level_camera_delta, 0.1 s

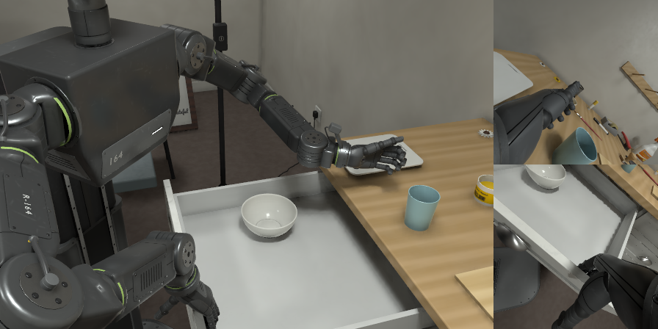R -119 737 590, -42 91 -4, 87 42 27, 81, tips 13 -11 103, 18 88 105, 3 88 106, -11 90 102, -24 88 86. L 348 585 887, 66 6 -75, -75 -6 -66, 0, tips 54 -80 67, 20 -67 88, 4 -71 93, -11 -65 89, -27 -58 77. Camera 848, 0 55 84, 100 0 0

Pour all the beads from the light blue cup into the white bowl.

R498500500500500500500t500500500i501498501m500497500r500500500 L507506499511496502500t500500500m500500500r500500499l500500500
